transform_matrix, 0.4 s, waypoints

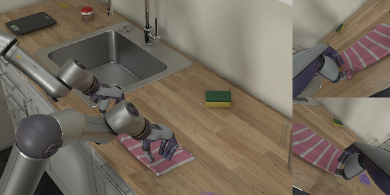R 532 -169 66, 0 0 -100, 100 7 0, 24, tips 16 31 137, 24 72 137, 6 72 138, -14 72 134. L 510 75 66, 0 0 -100, -100 -7 0, 24, tips 16 -31 136, 24 -72 138, 5 -72 137, -14 -72 134. Camera -16 -1074 1042, 40 71 -58, 85 -52 -4
right matrix: -0.072 0.997 0.004 0.532 0.997 0.072 0.002 -0.169 0.002 0.004 -1.000 0.066; gripper: 0.024; thumb: 0.016 0.031 0.137; index: 0.024 0.072 0.137; middle: 0.006 0.072 0.138; ring: -0.014 0.072 0.134
left matrix: 0.074 -0.997 -0.004 0.510 -0.997 -0.074 0.002 0.075 -0.003 0.004 -1.000 0.066; gripper: 0.024; thumb: 0.016 -0.031 0.136; index: 0.024 -0.072 0.138; middle: 0.005 -0.072 0.137; ring: -0.014 -0.072 0.134

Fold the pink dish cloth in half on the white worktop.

right matrix: -0.077 0.997 -0.001 0.535 0.997 0.077 0.001 -0.197 0.001 -0.001 -1.000 0.100; middle: 0.005 0.072 0.138; ring: -0.014 0.073 0.134
left matrix: 0.067 -0.998 -0.005 0.511 -0.998 -0.067 0.005 0.104 -0.005 0.004 -1.000 0.101; index: 0.024 -0.073 0.138; ring: -0.014 -0.072 0.133
